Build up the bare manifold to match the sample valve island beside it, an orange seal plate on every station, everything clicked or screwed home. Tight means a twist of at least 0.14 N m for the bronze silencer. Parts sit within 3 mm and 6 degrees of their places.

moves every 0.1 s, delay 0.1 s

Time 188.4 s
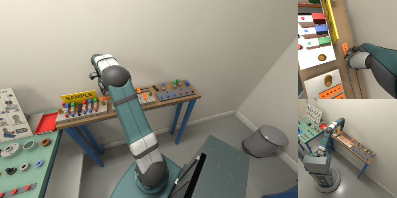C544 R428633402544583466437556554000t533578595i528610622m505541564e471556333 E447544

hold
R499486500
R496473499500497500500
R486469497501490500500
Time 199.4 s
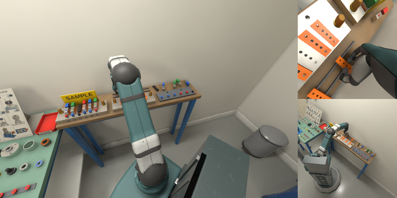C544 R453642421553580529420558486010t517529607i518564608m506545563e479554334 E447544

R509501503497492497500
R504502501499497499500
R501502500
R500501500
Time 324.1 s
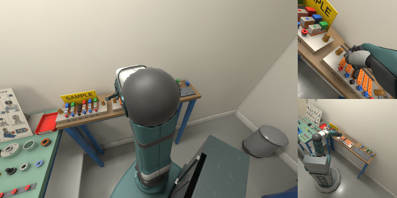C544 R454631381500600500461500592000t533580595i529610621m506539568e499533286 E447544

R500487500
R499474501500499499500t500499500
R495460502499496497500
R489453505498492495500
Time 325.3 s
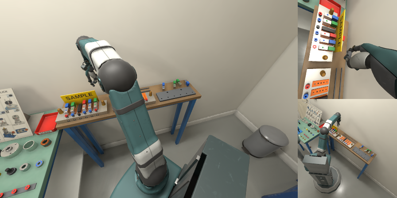C544 R421604397546589502415543530000t533578595i529610621m506540564e478542315 E447544

R459508515494477491500
R469526512496483494500
R482539508498489497500
R492544503499495499500
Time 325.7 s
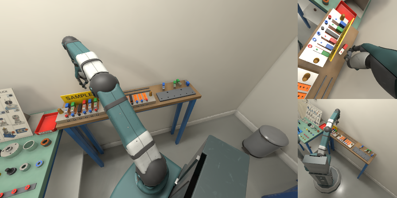C544 R406610403554583511416554500000t533578595i529610621m506540564e459563332 E447544

R498540500
R500532500
R500520500
R500508500
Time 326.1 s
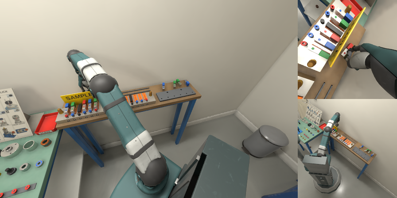C544 R405626403554583512417555497000t533578595i529610621m506540564e457565334 E447544

hold
R500500500500500500500
R500500500
R500505500
R499514501
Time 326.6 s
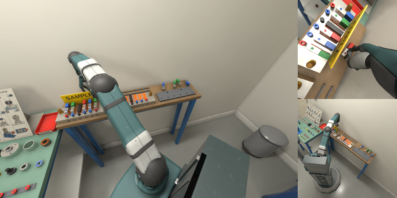C544 R405627403554583512417555497000t533578595i529610621m506540564e457565334 E447544

R504516503500501500500
R514510505500503500500
R523502505500504500500
R527502506500504500500
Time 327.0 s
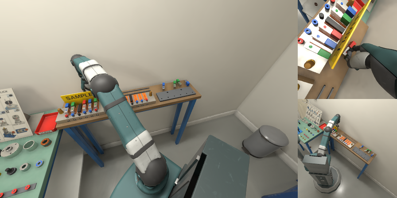C544 R407631404554583511416555499000t533578595i529611621m506540564e458564334 E447544

R528502507500504500500
R528502507499504499500i499498501
R529502508499505499500
R529502508499505499500i499497501
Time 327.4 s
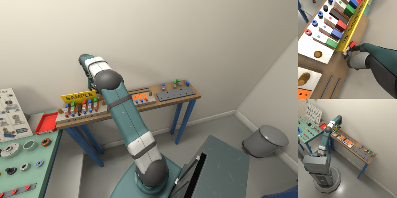C544 R417631406555583508416555504000t533578595i529611621m506540564e464560333 E447544

R529502507500505500500
R528502507500505500500
R527502507499504499500
R525502507499504499500
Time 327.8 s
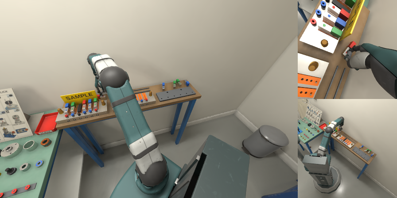C544 R428631409555583504417554510000t533578595i529610621m506540564e469556333 E447544

R520502506
hold
R504497501
R500487500
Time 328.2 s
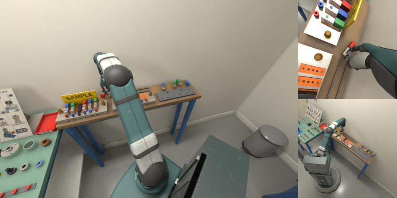C544 R435631410556583502417555513000t533578595i529609621m506540564e472555333 E447544

R500484500500501500500
R500490500i500501500
hold
hold
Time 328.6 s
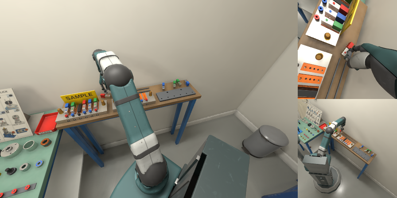C544 R434627410556583501418555514000t533578595i528609622m506540564e472555332 E447544

hold
Rt500499502
Rt498485515i496499501m500500502
Rt493453531i491498502m500501505
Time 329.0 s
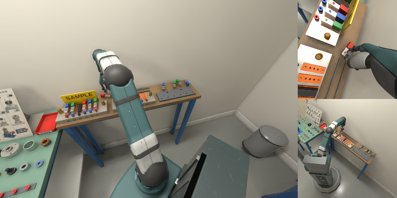C544 R435627410556583501418555514000t533577596i528610622m506540564e473555332 E447544

Rt486426528i489497502m501502507
Rt486429513i492496501m501501506
Rt488452499i495497501m500502505
Rt494477495m500502504
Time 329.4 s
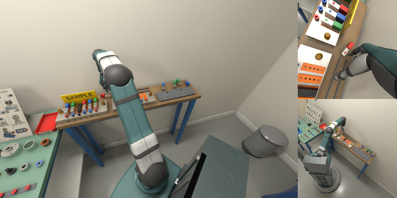C544 R435627410556583501418555514055t519503627i517604624m506542571e473555332 E447544

hold
hold
hold
hold
hold
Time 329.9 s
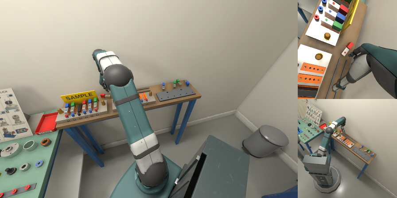C544 R435627410556583501418555514071t515488623i515604624m506544574e473555332 E447544

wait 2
R499493499500503501500t500504501i500497501
R498488499501508502500t500517501i500487501
R495493497502517504500
R493503496503527506500t500513500i500489500
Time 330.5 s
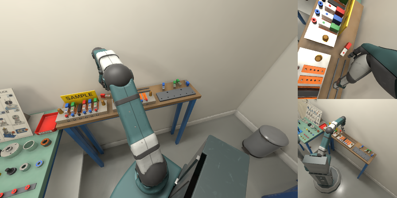C544 R434624410554584498418553521056t515498625i515595626m506544574e473554332 E447544

R491509495503536509500t500512500i500490500
R490510495504541511500t500514500i500488500
R490510496503542513500t500514500i500489500
R489510498503543514500t500511500i500489500
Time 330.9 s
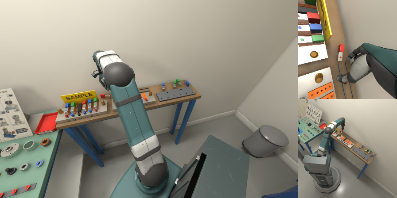C544 R429628407535591477434541563033t515515624i515581626m506544574e475551328 E447544

R488511501502543516500t500498500i500498500
R488511503501541517500t500503499i500494499m500500499
R488511505501538517500t500502500i500494500m499500500
R490510505500535516500i500495500m499500500
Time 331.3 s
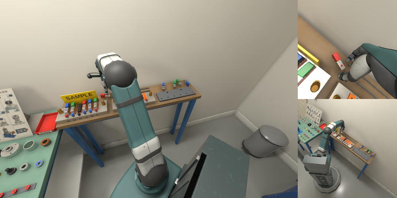C544 R423632408497595469475529592024t515520624i515574625m506544574e477548325 E447544

R492508504499527513500t500503500i500497500m500500501
R494506503500519510500t500505499i500494499m501500500
R497503502500510505500t500512498i501487497m501500497
R500501501500503502500t500502500i500497500m499500500
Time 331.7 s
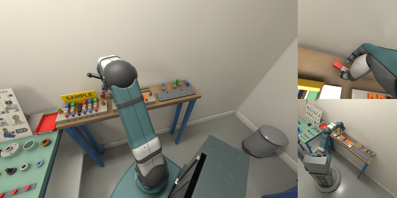C544 R419636409470592475504528596015t516525624i515567625m506544574e477547323 E447544

Rt499497501i499505501m500500501
R500500500m500500502
hold
Rt500499500
